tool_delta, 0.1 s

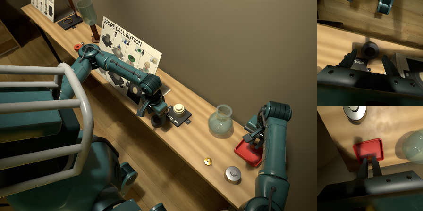R 306 741 342, 0 100 0, -69 0 72, 13. L -69 764 497, 0 100 0, -69 0 72, 74. Base. Camera 817, -6 81 59, 100 8 0

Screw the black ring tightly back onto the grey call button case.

R500500500500500500494 L500500503500500500500 B500500500
